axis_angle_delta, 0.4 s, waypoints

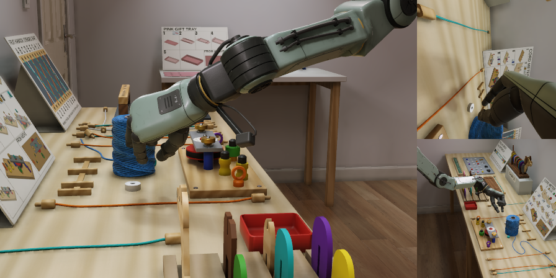R 686 285 83, 25 -70 -67, 94 34 0, 4, tips 19 38 150, 23 71 153, 7 49 92, -14 51 68. Camera 514 1228 318, 7 -97 -21, -100 -8 1

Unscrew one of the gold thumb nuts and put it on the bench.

position: 0.0 0.0 0.0; gripper: 11.4; thumb: 0.1 -4.9 -0.2; index: 0.8 5.3 -0.3; middle: 0.1 7.4 5.8; ring: 0.0 -0.2 1.1
